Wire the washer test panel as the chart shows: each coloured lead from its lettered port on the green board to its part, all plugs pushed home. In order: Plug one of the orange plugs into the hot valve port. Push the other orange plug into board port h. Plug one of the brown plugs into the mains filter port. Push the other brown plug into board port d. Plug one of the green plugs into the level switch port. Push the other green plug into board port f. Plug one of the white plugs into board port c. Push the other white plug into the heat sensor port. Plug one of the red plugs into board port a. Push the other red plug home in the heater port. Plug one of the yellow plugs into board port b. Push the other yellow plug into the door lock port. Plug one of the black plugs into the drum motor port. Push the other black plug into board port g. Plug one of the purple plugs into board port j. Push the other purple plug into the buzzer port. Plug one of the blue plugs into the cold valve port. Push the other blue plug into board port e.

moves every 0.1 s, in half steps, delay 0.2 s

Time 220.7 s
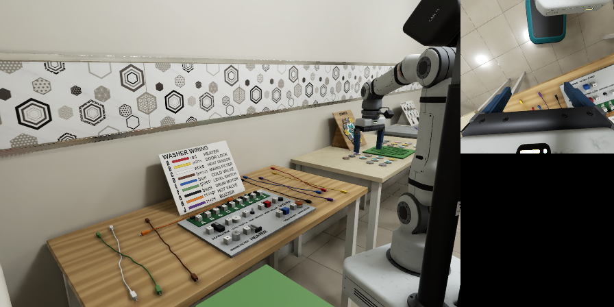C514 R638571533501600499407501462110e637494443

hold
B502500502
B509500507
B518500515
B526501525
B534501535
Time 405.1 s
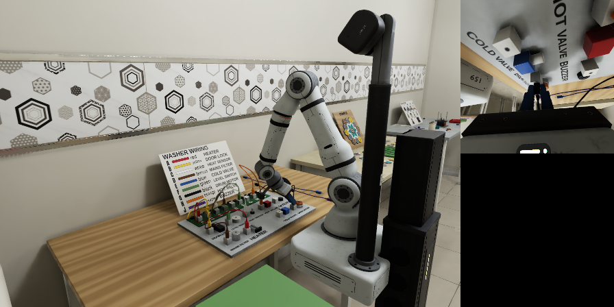C514 R567634553558577528456501590012e565504516

R497500502498500501514
hold
hold
hold
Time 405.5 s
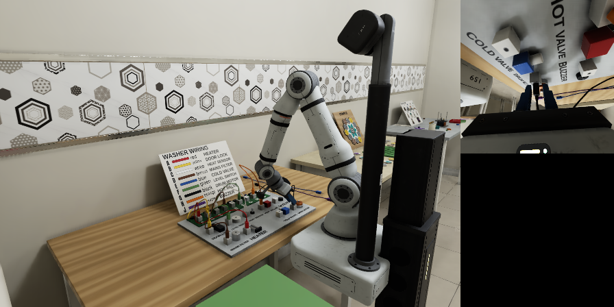C514 R567634554557577527456501590027e565504516

hold
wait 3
R489466496499502506500
R479434493496504511500
R482424499492508522500
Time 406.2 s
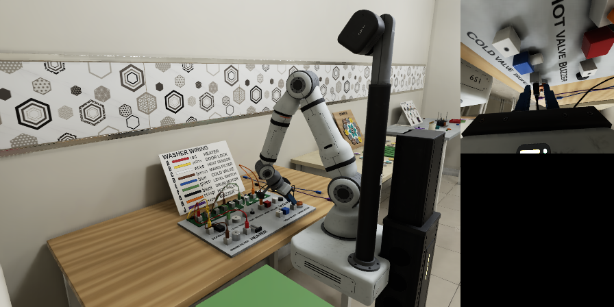C514 R566632553556578527456501590026e568502514

R489436511487512528500
R491454527485516532500
R492470535486518531500
R490484546489522531500
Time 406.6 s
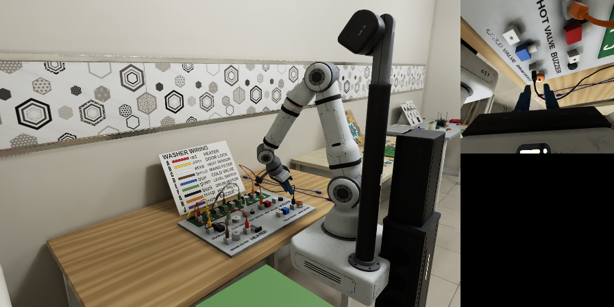C514 R563619555545588518462500592026e585496505

R490492551491524530500
R489496554492526529500
R489500554494526528500
R489500554495526529500
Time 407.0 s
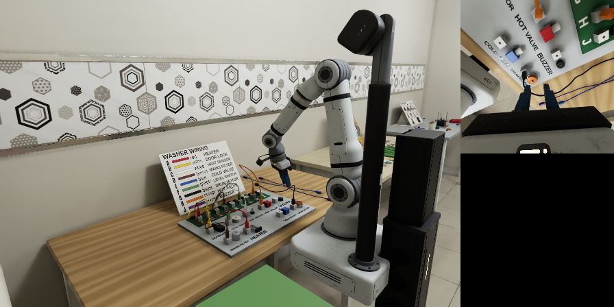C514 R561616564525597505477501597026e589496508

R489500554498526530500
R489500554501526530500
R490500551501526530500
R488500553501526530500
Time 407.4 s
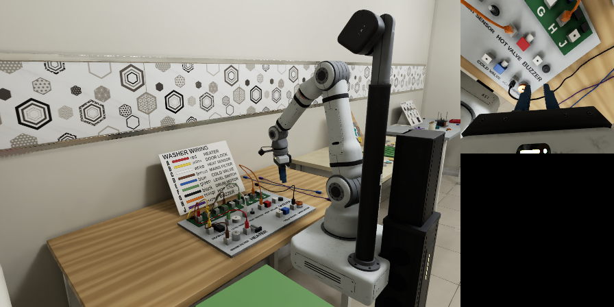C514 R559616576505600499496501600026e590497514

R488500553502526529500
R489500554504528530500
R489500554505528529500
R491500553508526529500
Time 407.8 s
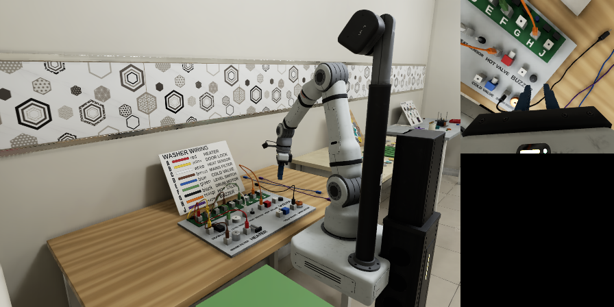C514 R556615588481598502517502598026e591498519

R490498551508526529500
R490498551510526528500
R488498553512526529500
R487500551514526527500
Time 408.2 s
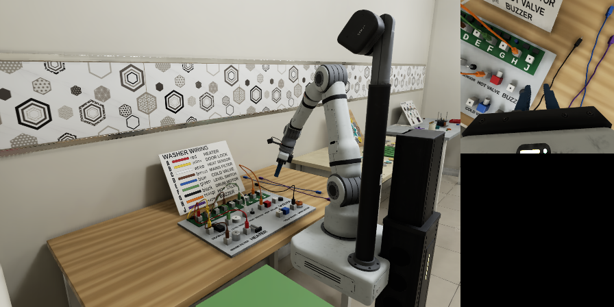C514 R554615598464593510533502594026e593500524

R487502548514526527500
R488508546514526527500
R489514541515524526500
R493524533516522523500
